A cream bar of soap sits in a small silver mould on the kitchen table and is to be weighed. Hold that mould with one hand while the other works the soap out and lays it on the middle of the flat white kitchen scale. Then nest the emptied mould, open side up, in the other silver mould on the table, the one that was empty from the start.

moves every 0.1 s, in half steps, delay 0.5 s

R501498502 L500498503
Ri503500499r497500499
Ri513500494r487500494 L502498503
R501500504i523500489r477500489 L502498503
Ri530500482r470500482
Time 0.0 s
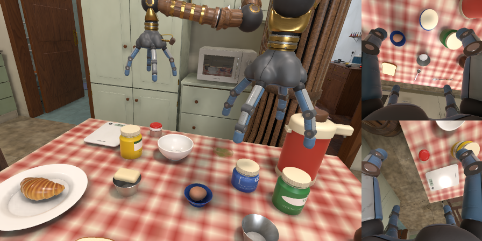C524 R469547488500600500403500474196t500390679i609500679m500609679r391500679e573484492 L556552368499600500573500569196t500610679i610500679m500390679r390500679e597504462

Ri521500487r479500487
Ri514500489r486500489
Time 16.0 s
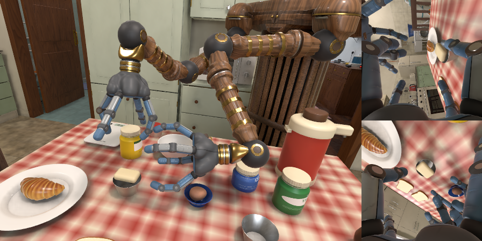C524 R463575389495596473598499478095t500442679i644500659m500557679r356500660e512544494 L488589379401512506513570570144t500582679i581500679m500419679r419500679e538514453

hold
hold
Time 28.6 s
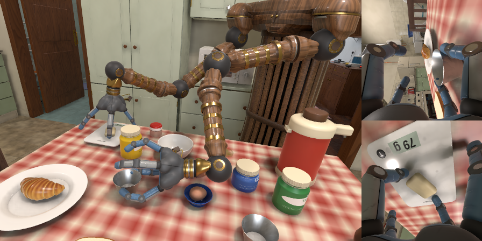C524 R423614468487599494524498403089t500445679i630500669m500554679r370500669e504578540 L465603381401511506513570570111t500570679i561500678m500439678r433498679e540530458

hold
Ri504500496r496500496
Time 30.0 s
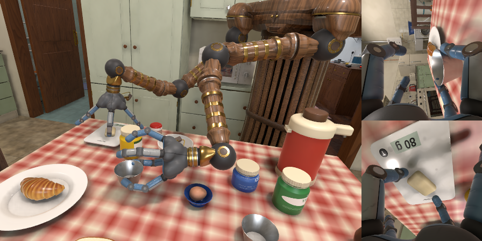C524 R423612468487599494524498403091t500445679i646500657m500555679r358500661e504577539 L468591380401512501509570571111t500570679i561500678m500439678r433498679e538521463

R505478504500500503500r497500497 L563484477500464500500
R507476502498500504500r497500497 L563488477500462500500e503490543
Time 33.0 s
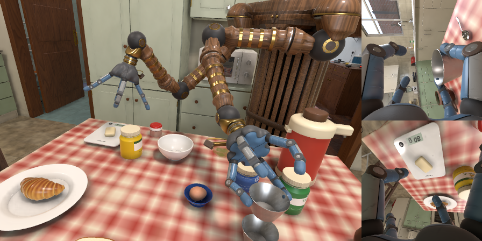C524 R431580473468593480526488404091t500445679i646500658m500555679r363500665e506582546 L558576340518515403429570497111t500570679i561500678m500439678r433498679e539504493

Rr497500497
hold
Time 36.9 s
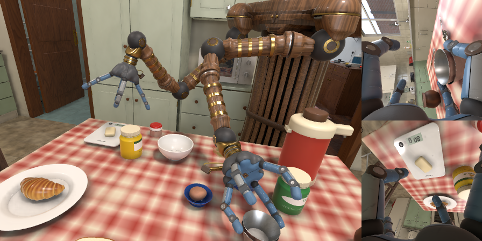C524 R431580473469593480526488404091t500445679i646500658m500555679r354500658e506582546 L558596340518515403429570497138t500579679i578500679m500422679r422499679e539518487

L503496500
L502482506e500490503
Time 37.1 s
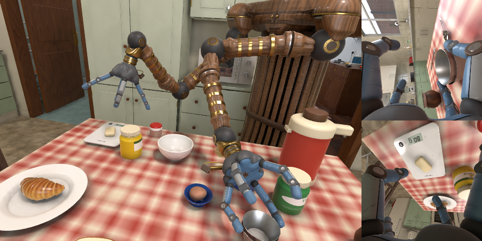C524 R431580473469593480526488404091t500445679i646500658m500555679r354500658e506582546 L558596340518515403429570497138t500579679i578500679m500422679r422499679e539518488

L500466513e500476513
L498450524e501460524
L495440534
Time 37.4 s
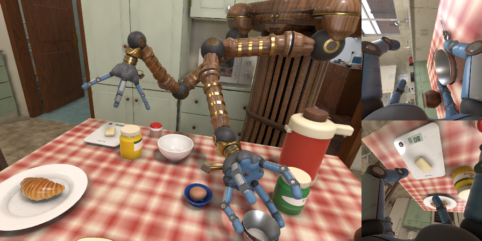C524 R431580473469593480526488404091t500445679i646500658m500555679r354500658e506582546 L558596340518515403429570497138t500579679i578500679m500422679r422499679e539518487

L494432545
L492430556
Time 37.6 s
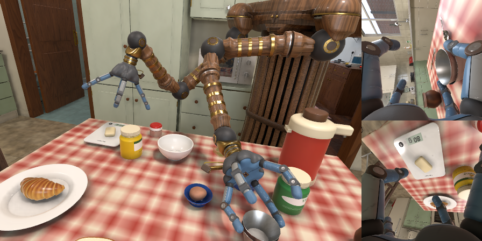C524 R431580473469593480526488404091t500445679i646500658m500555679r354500658e506582546 L558595340518515403429570497138t500579679i578500679m500422679r422499679e539518488

L490428563
L490428563
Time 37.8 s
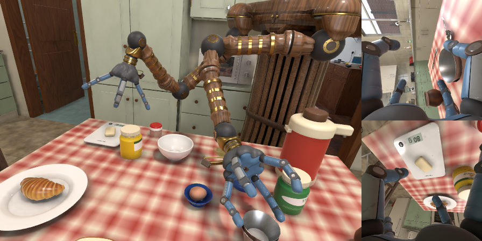C524 R431580473469593480526488404091t500445679i646500658m500555679r354500658e506582546 L558591342518515403429570497138t500579679i578500679m500422679r422499679e539515490

L492436556
L494448545
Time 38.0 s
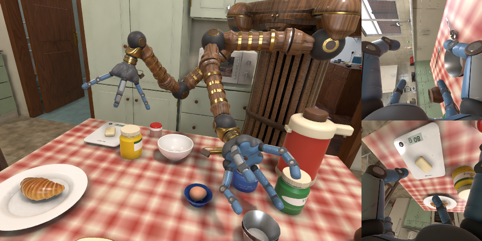C524 R431579473469593480526488404091t500445679i646500658m500555679r354500658e506582546 L557584346518515403429570497138t500579679i578500679m500422679r422499679e539509494

L497472525
R502498499 L500490507
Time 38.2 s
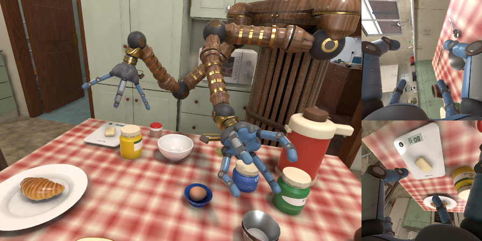C524 R431580473469593480526488404091t500445679i646500658m500555679r354500658e506582547 L556576353518515403429570498138t500579679i578500679m500422679r422499679e540500500

hold
hold
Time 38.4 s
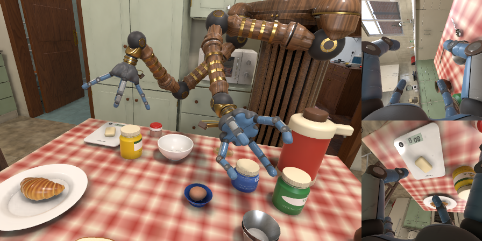C524 R431580473469593480526488404091t500445679i646500658m500555679r354500658e506582546 L554569360518515403429570498138t500579679i578500679m500422679r422499679e543490505

hold
hold
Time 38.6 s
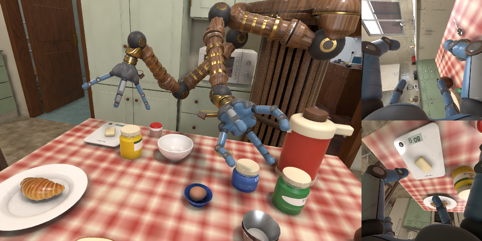C524 R431579473469593480526488404091t500445679i646500658m500555679r354500658e506582546 L554564365518515403429570498138t500579679i578500679m500422679r422499679e546483508

hold
hold
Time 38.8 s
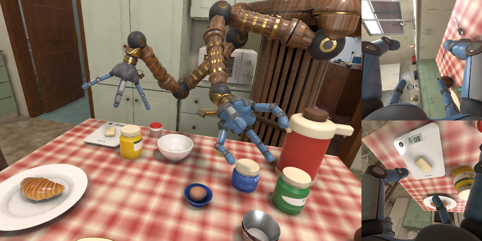C524 R431580473469593480526488404091t500445679i646500658m500555679r354500658e506582546 L553563365518515403429570497138t500579679i578500679m500422679r422499679e546481509

hold
hold
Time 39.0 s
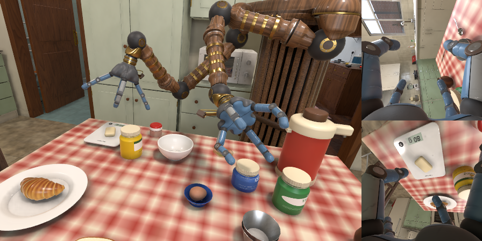C524 R431580473469593480526488404091t500445679i646500658m500555679r354500658e506582546 L553564365518515403429570497138t500579679i578500679m500422679r422499679e546481509

hold
hold
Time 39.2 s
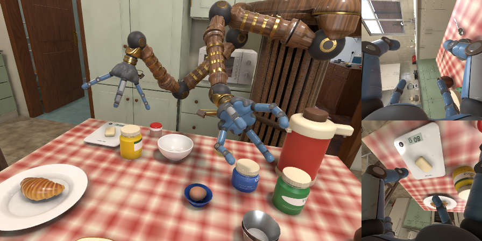C524 R431579473469593480526488404091t500445679i646500658m500555679r354500658e506582546 L553563365518515403429570497138t500579679i578500679m500422679r422499679e546481509

hold
hold
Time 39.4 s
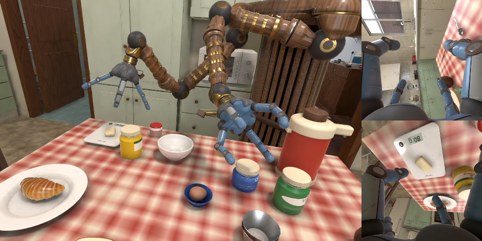C524 R431580473469593480526488404091t500445679i646500658m500555679r354500658e506582546 L553564365518515403429570497138t500579679i578500679m500422679r422499679e546481509

hold
hold
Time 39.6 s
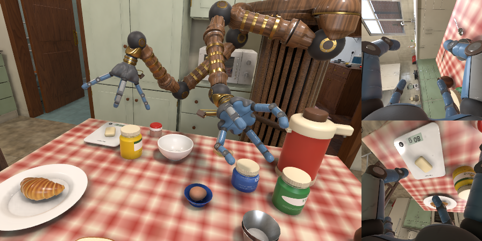C524 R431580473469593480526488404091t500445679i646500658m500555679r354500658e506582546 L553564365518515403429570497138t500579679i578500679m500422679r422499679e546481509

done
